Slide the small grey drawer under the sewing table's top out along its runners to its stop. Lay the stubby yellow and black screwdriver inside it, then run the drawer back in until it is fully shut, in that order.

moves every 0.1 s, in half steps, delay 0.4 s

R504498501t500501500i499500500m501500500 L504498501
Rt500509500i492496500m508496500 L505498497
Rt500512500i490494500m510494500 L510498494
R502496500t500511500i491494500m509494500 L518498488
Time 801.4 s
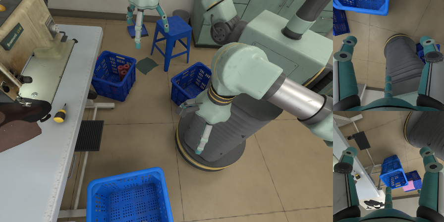C558 R494587387500600500573500432141t500418647i571541647m429541647e522533451 L541609306500600500427500568142t500582647i571459647m429459647e603557274

Rt500508499i491495499m509495499 L527496484
Rt500506500i491495500m509495500 L539496475
Rt500505500i491495500m509495500 L550498467
Rt500506500i490494500m510494500 L560498460
Rt500507500i490494500m510494500 L566498453
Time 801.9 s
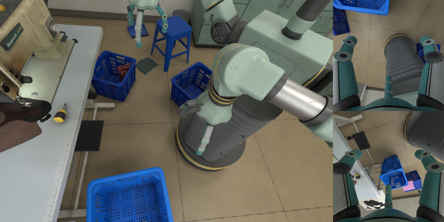C558 R494588387500600500573500432124t500430647i561535647m439535647e522533452 L542609305500600500427500568142t500582647i571459647m429459647e604557273

Rt500508500i490494500m510494500 L571496448
Rt500508500i490494500m510494500 L576496443
Rt500508500i490494500m510494500 L581496442
Rt500508500i490494500m510494500 L581496440
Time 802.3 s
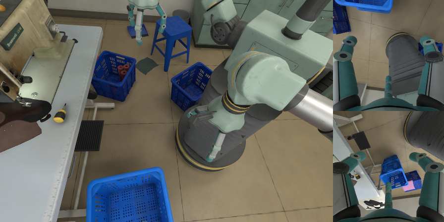C558 R494587387500600500573500432103t500437647i550529647m450529647e522533452 L550609300500600500427500568142t500582647i571459647m429459647e612557267

Rt500508500i495497500m505497500 L581498440
Rt500511500i495497500m505497500 L581498442
Rt500512500 L580500446
Rt500501499i497498499m503498499 L575498447
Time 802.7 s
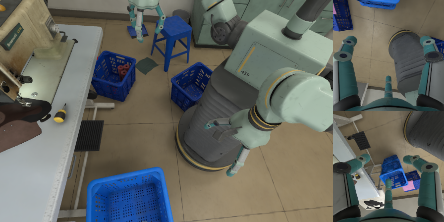C558 R494587387500600500573500432077t500447647i538522647m462522647e522533452 L563609290500600500427500568142t500582647i571459647m429459647e626557260

Rt500509497i485491495m515491495 L570498452
Rt500504500i499500500m501500500 L565498457
Rt500509499i492495498m508495498 L557498463
Rt500500501i507504502m493504502 L547498469
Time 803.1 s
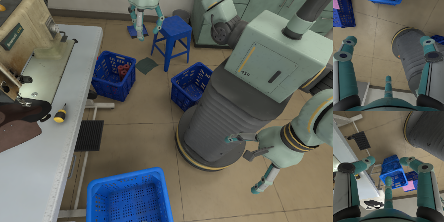C558 R494587387500600500573500432059t500460647i531518647m469518647e522533452 L577609279500600500427500568142t500582647i571459647m429459647e642558255

Rt500499501 L535500478
L522500485
L512498493
R502498500
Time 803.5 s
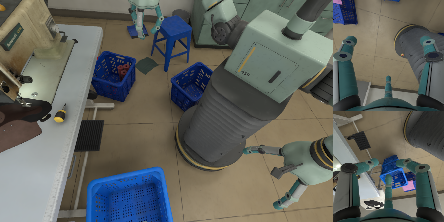C558 R494587387500600500573500432044t500466646i525514645m475514645e522533452 L588609271500600500427500568142t500582647i571459647m429459647e656559253

hold
L502498500
hold
hold
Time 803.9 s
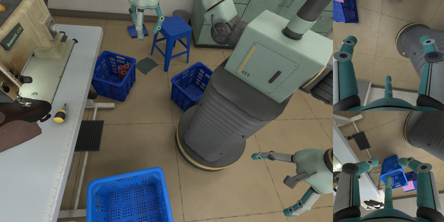C558 R494587387500600500573500432052t500465647i530517646m470517646e522533452 L593609268500600500427500568142t500582647i571459647m429459647e661560253

hold
hold
R504494501 L503496503
R506494501
hold
hold
R501498502
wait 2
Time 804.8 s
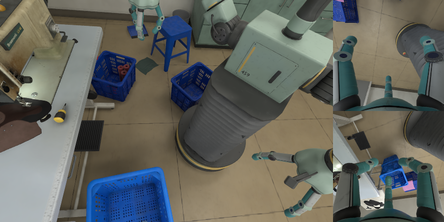C558 R494587387500600500573500432053t500465647i530517646m470517646e522533451 L593609268500600500427500568142t500582647i571459647m429459647e661560253

R502498500
R500498500496498499500
R499502498492494500500
R495504497488490499500e495512511
R491506494484488500500
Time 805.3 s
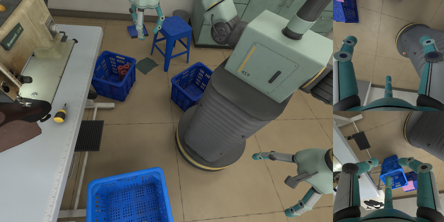C558 R494587387500600500573500432053t500465647i530517646m470517646e522533452 L593609268500600500427500568142t500582647i571459647m429459647e661560253

R490506491480486499500e496518517
R488508489473482499500e494524523
R485508486469478498500e493528527
R482508481465476501500e488536530
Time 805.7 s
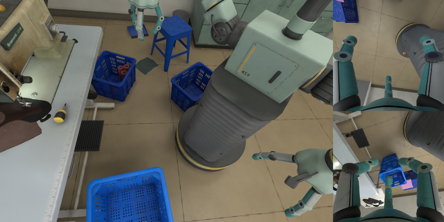C558 R494588386501600496575497434053t500465647i530517646m470517646e522534453 L593609268500600500427500568142t500582647i571459647m429459647e661560253

R479508476460476502500e486544531
R478508474455476505500e485550533
R475504469450476508500e487556536
R472500464448476511500e485562535
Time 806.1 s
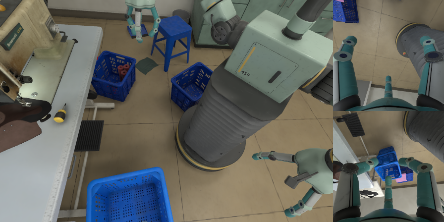C558 R491589384503598481582487444053t500465647i530517646m470517646e521538458 L593609268500600500427500568142t500582647i571459647m429459647e661560253

R469496459443476514500e481568532
R466492456440478518500e478576529
R462488455437482521500e479580528
R458482454434486522500e476586521
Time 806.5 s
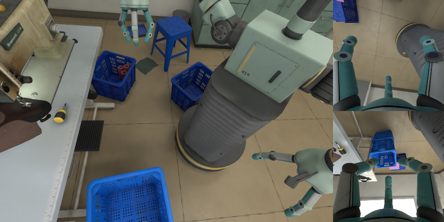C558 R487591378506590457589476462053t500465647i530517646m470517646e519547464 L593609268500600500427500568142t500582647i571459647m429459647e661560253

R454478453433492526500e477588517
R448474454433498528500e471598507
R443472455435506529500e471600501
R437474455435512529500e471598493
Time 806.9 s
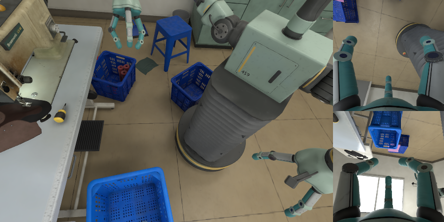C558 R480590370506569428596476484053t500465647i530517646m470517646e516560470 L593609268500600500427500568142t500582647i571459647m429459647e661560253

R433478456439518528500e468600481
R430484457444526527500e468602473 L504498499
R428488459450532526500e464602462
R428500457457536522500e467598452
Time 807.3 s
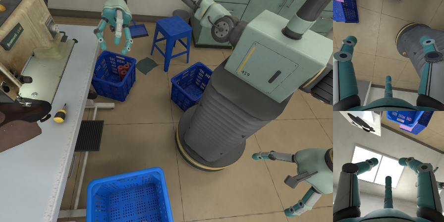C558 R471585360500535406599488495053t500465647i530517646m470517646e511577472 L593609268500600500427500568142t500582647i571459647m429459647e661560253

R430510451465540518500e465590442
R434522444474542514500
R442534438482544512500e466580421
R452542430494544509500e468574414
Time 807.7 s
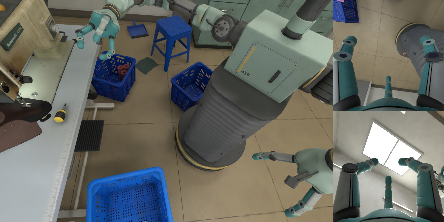C558 R457581352484499401599501484053t500465647i530517646m470517646e505594468 L593609268500600500427500568142t500582647i571459647m429459647e661560253

R464552423503542505500e470566406
R477560412514540503500e472556398
R491564405522536503500e474546392
R507566399532532504500e477536389
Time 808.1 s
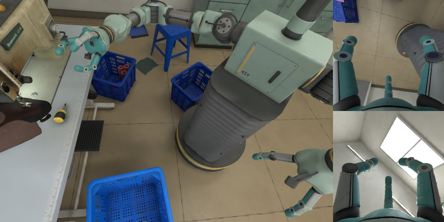C558 R444584343461479410591505459053t500465647i530517646m470517646e499609457 L593609268500600500427500568142t500582647i571459647m429459647e661560253

R520568398540526504500e481528388
R531566403546522506500e485518389
R537566410551520509500e490512394
R540564424555518512500e495510400
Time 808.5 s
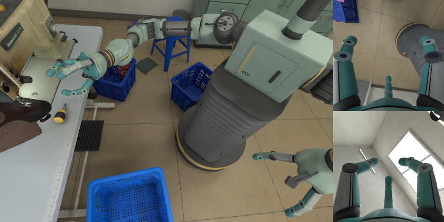C558 R437595328441482421578511439053t500465647i530517646m470517646e495620439 L593609268500600500427500568142t500582647i571459647m429459647e661560253

R539564438558516515500e501510407
R535560451560516517500
R534556463559516519500
R534550472559514519500
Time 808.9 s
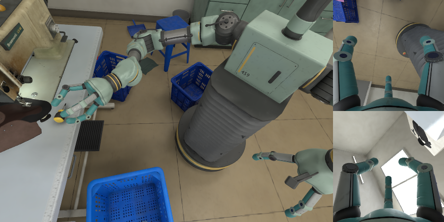C558 R441608310430499428568531434053t500465647i530517646m470517646e492624420 L593609268500600500427500568142t500582647i571459647m429459647e661560253

R533542477557512521500
R532534481555510520500
R533528486553508520500
R532520488549506519500
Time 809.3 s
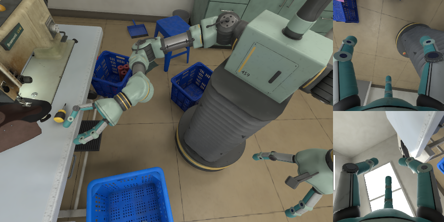C558 R448620300423516439557561444053t500465647i530517646m470517646e492625405 L594609268500600500427500568142t500582647i571459647m429459647e661560253

R532514489545504518500
R529510491541504517500
R526506494537504518500
R524502494533504515500
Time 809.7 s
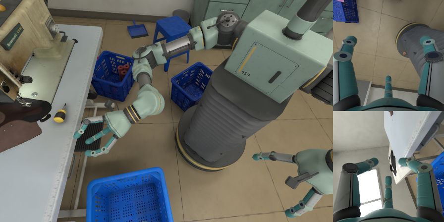C558 R453628297416525451544583466053t500465647i530517646m470517646e494626394 L594609268500600500427500568142t500582647i571459647m429459647e662560253

R522498495530502514500
R519496497524502510500
R517498498520500509500e503492480
R513498499515500508500
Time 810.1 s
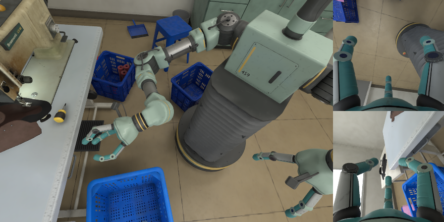C558 R458630295412527460534593489053t500465647i530517646m470517646e496626387 L594609268500600500427500568142t500582647i571459647m429459647e662560253

R508498500509500504500
hold
R501496502502500500500
R501496502
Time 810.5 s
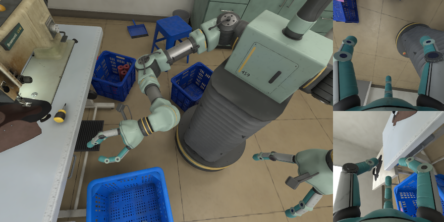C558 R462631294410527465527596505053t500465647i530517646m470517646e498626382 L594609267500600500427500568142t500582647i571459647m429459647e662560253

hold
hold
R501500502 L501500502
R501508502e501510496 L501508502e495518497
R501522502e501524496 L501522502e495530497
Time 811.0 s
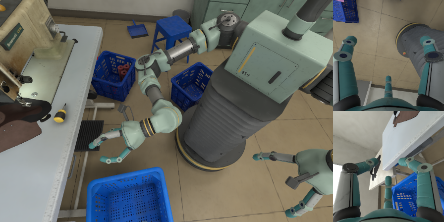C558 R462631294409526467524597509053t500465647i530517646m470517646e498625381 L594609267500600500427500568142t500582647i571459647m429459647e662560253

R500536502e501538496 L500538502e494544499
R500548500e501548496 L500550502e496552499
R502558500e503556497 L500560502e497560497
R501560502e503556497 L501560502e497560497
R501554502e502552499 L501554502e497556497
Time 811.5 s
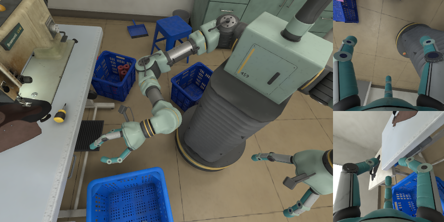C558 R462633294409526467524597509053t500465647i530517646m470517646e498627381 L594612268500600500427500568142t500582647i571459647m429459647e661562253

R501546502e500546498 L501546502e496550499
R501542502e501544496 L501540502e496546501
R501544502e501546496 L501542502e498548501
R500546502e501550496 L500546502e496550501
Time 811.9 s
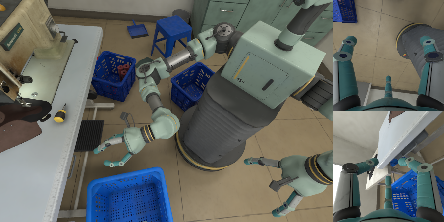C558 R462644294409526467524597509053t500465647i530517646m470517646e498636381 L594623267500600500427500568142t500582647i571459647m429459647e661572252

R500548502e501550496 L500548502e496552499
R500546502e501548496 L500548502e496550499
R501544502e501546496 L501546502e498550500
R501546502e501548496 L501546502e498550500
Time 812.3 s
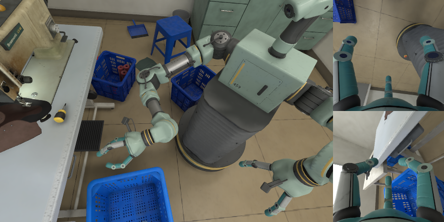C558 R463653294409526467524597509053t500465647i530517646m470517646e498645381 L594631268500600500427500568142t500582647i571459647m429459647e661581252

R501546502e501548496 L501544502e498550500
R501544502e501548496 L501544502e496548499
R501542502e501546496 L500542502e496546499
R501536502e501542496 L500538502e496544501
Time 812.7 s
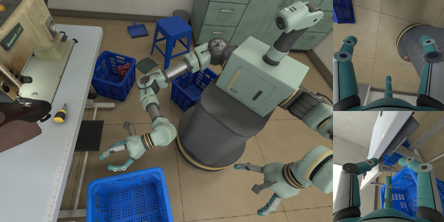C558 R462662294409526467524597509053t500465647i530517646m470517646e498654381 L594640268500600500427500568142t500582647i571459647m429459647e661590252

R502528500e499536496 L500528502e497538503
L501514502
hold
R500496502
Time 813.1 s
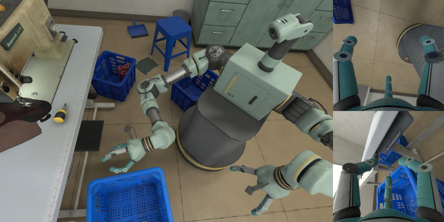C558 R462670294409526467524597509053t500465647i530517646m470517646e498663381 L594649268500600500427500568142t500582647i571459647m429459647e661598252

hold
hold
hold
R496500501500502500500
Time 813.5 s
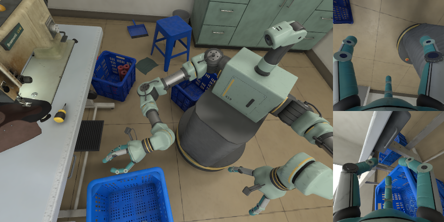C558 R463673294409526467524597509053t500465647i530517646m470517646e498667381 L594651268500600500427500568142t500582647i571459647m429459647e661603253

R490502499500504502500
R481508495500506502500
R470512495499506504500
R456516493499508504500
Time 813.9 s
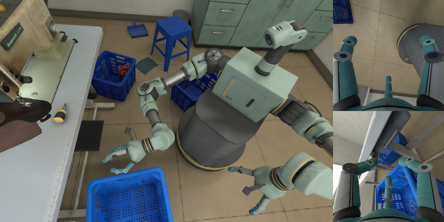C558 R462673294409526467524597509053t500465647i530517646m470517646e498667381 L594651268500600500427500568142t500582647i571459647m429459647e661603253

R448516493499510506500
R444516494499514506500
R444516494499514506500
R446514494499514506500
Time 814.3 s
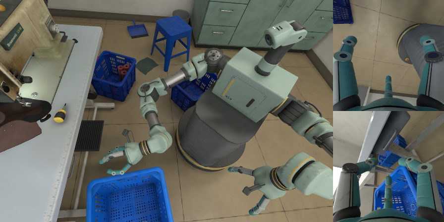C558 R458675293408525470523597508053t500465647i530517646m470517646e498667379 L594651268500600500427500568142t500582647i571459647m429459647e661603253

R448512495499514506500
R453510496499514506500
R457506497499514506500
R466502497499510506500
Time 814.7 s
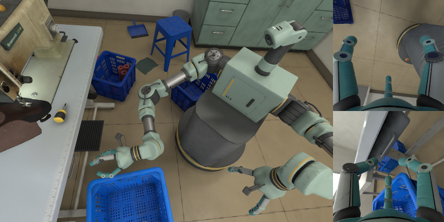C558 R448678292405521478520598505053t500465647i530517646m470517646e499666376 L594651268500600500427500568142t500582647i571459647m429459647e661603253

R472500497499508504500
R482498499499506504500
R487498501
hold
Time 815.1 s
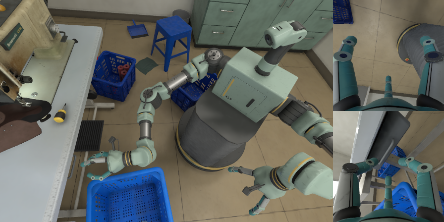C558 R439680291403518486517598503053t500465647i530517646m470517646e502665370 L594651268500600500427500568142t500582647i571459647m429459647e661603253

R497498503498502500500
R501498502
hold
hold
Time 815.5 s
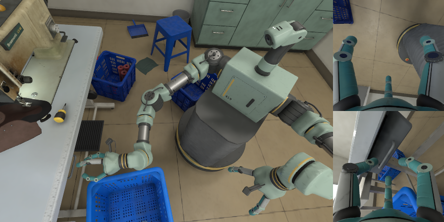C558 R435680290402515489515599502053t500465647i530517646m470517646e504664366 L594651268500600500427500568142t500582647i571459647m429459647e661603253

hold
hold
hold
R499498504
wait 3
Rt500504500i497498500m503498500
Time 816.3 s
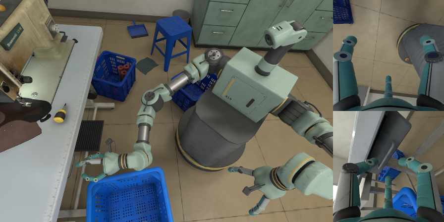C558 R435681290402516490516599501053t500465647i530517646m470517646e504664366 L594651268500600500427500568142t500582647i571459647m429459647e661603253

R498496501501500504500t500505500i496498500m504498500
R493496502500500506500t500505500i496498500m504498500
R489496501500500508500t500501500i499500500m501500500
R485496502498500510500t500508498i490495497m510495497
R481498501499498512500t500502500i498499500m502499500
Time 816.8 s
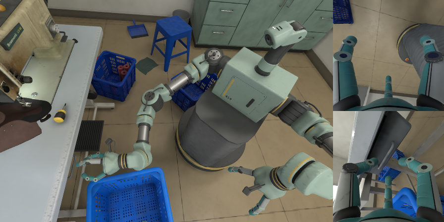C558 R435681290402516490516599501052t500466647i530517646m470517646e504664366 L594651268500600500427500568142t500582647i571459647m429459647e661603253

R479498503499500512500t500507498i492495497m508495497
R477498502499500510500t500498501i503501502m497501502
R479498501498500508500
R479496501i504502502m496502502
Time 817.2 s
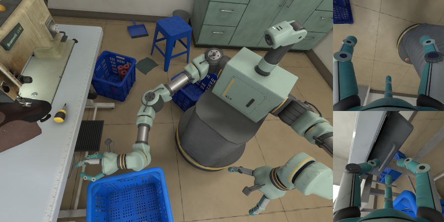C558 R433680290401511490511599501041t500471646i525515646m475515646e504664365 L594651268500600500427500568142t500582647i571459647m429459647e661603253

R483496502
R485494502t500499500
R489496501
hold
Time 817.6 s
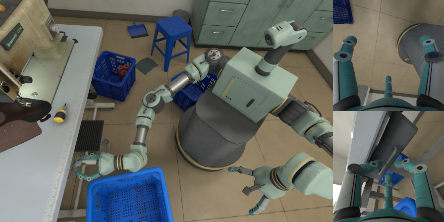C558 R429680290401504490504600501036t500474646i523513646m477513646e505664363 L594651268500600500427500568142t500582647i571459647m429459647e661603253

hold
R501498502
hold
hold
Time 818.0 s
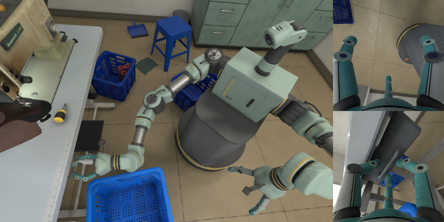C558 R426680290401504490504600500039t500472647i524514647m476514647e506663362 L594651268500600500427500568142t500582647i571459647m429459647e661603253

Rt500505500i495497500m505497500
hold
Rt500505500i495497500m505497500
Rt500505500i495497500m505497500
Rt500505500i495497500m505497500
Rt500505500i495497500m505497500
Rt500505500i495497500m505497500
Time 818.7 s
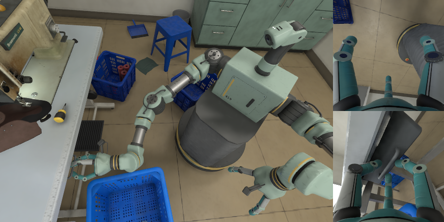C558 R425680290401504490504600500032t500476647i521512647m479512647e506663362 L594651268500600500427500568142t500582647i571459647m429459647e661603253

Rt500505500i495497500m505497500
Rt500505500i495497499m505497499
Rt500505500i494497499m506497499
Rt500499500i495497500m505497500
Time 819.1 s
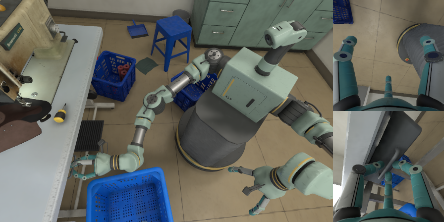C558 R425680290401504490504600500020t500481647i516509647m484509647e506663362 L594651268500600500427500568142t500582647i571459647m429459647e661603253

Rt500499499i495497500m505497500
Ri495497499m505496499
Rt500507497i494496496m506496496
Rt500516493i484490488m516490488
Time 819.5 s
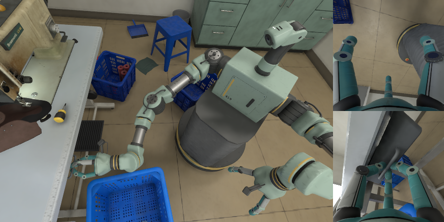C558 R425680290401504490504600500009t500486647i510506647m490506647e506663362 L594651268500600500427500568142t500582647i571459647m429459647e661603253

Rt500523488i475486479m525485479
Rt500523486i474485477m526484477
hold
Rt500519488i475487479m525487479
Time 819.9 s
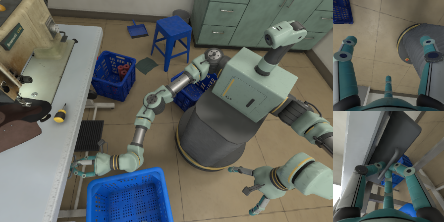C558 R425681290401504490504600500004t500485647i507504647m493504647e506663362 L594652268500600500427500568142t500582647i571459647m429459647e661603253

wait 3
R503498503
R507498504
R512498503
R516498504
R517498504
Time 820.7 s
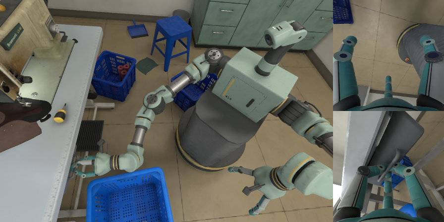C558 R425680290401504490504600500000t500492644i505501644m495501645e506663362 L594651268500600500427500568142t500582647i571459647m429459647e661603253

R520496503
R520496503
R522496503
R526498503
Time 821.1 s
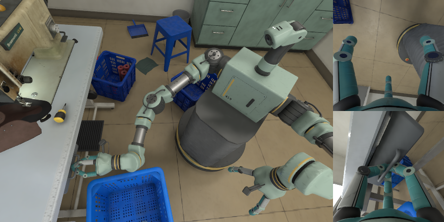C558 R427680290401504490504600500000t500491644i505501644m495501645e506663362 L594651268500600500427500568142t500582647i571459647m429459647e661603253

R530498504
R532498502
R532498502
R532496502
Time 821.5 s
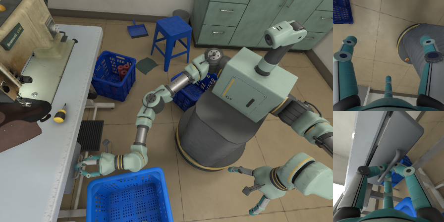C558 R430680290401504490504600500000t500492644i505501644m495501645e505665364 L594652268500600500427500568142t500582647i571459647m429459647e661603253

R532498502
R532498502e502506500
R532498502
R532498504
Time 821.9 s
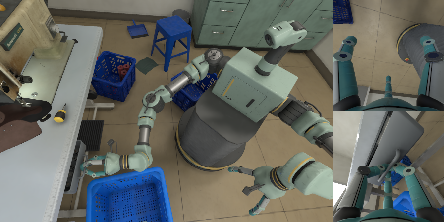C558 R436680290401504490504600500000t500492644i505501644m495501645e505667365 L594651268500600500427500568142t500582647i571459647m429459647e661603253

R530498504
R528498503
R526498503
R526498503
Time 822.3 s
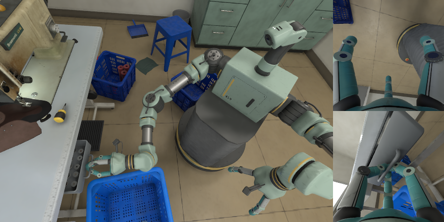C558 R441680291401504490504600500000t500492644i505501644m495501645e505668366 L594651268500600500427500568142t500582647i571459647m429459647e661603253

R524496504
R520496503
R516496502
R514496502
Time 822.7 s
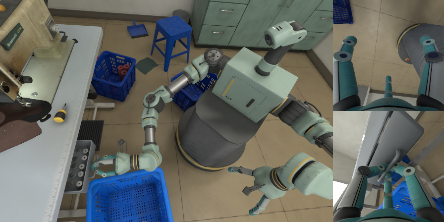C558 R446680291401504490504600500000t500492644i505501644m495501645e505670367 L594651268500600500427500568142t500582647i571459647m429459647e661603253

hold
R508498502
hold
hold
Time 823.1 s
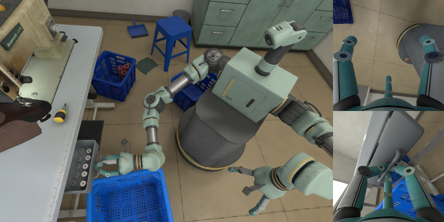C558 R449680291401504490504600500000t500492644i505501644m495501645e506672367 L594651268500600500427500568142t500582647i571459647m429459647e661603253

hold
R506496501
R510496502
R516496502
